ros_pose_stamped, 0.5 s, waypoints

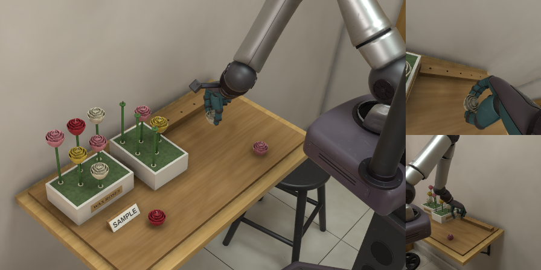R 448 176 885, 0 0 -100, 93 -36 0, 35, tips 15 21 124, 24 72 125, 6 72 125, -9 40 58, -21 40 53. Base. Camera -476 985 1848, 58 -49 -65, -59 -80 7
pose: {position: {x: 0.4480, y: 0.1764, z: 0.8852}, orientation: {x: 0.824, y: 0.566, z: 0.000, w: 0.002}}
gripper: {position: 0.0354}
thumb: {thumb_x: 0.0147, thumb_y: 0.0215, thumb_z: 0.1238}
index: {index_x: 0.0235, index_y: 0.0715, index_z: 0.1250}
middle: {middle_x: 0.0064, middle_y: 0.0722, middle_z: 0.1249}
ring: {ring_x: -0.0095, ring_y: 0.0403, ring_z: 0.0581}
little: {little_x: -0.0214, little_y: 0.0403, little_z: 0.0530}
base: {forward: 0.0000, left: 0.0000, turn_left: 0.000}

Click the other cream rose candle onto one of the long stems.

pose: {position: {x: 0.4768, y: 0.2824, z: 0.9716}, orientation: {x: 0.683, y: 0.730, z: 0.001, w: 0.000}}
gripper: {position: 0.0209}
thumb: {thumb_x: 0.0157, thumb_y: 0.0325, thumb_z: 0.1218}
index: {index_x: 0.0228, index_y: 0.0662, index_z: 0.1241}
middle: {middle_x: 0.0063, middle_y: 0.0666, middle_z: 0.1233}
ring: {ring_x: -0.0105, ring_y: 0.0415, ring_z: 0.0566}
little: {little_x: -0.0216, little_y: 0.0419, little_z: 0.0508}
base: {forward: -0.0001, left: -0.0001, turn_left: 0.000}
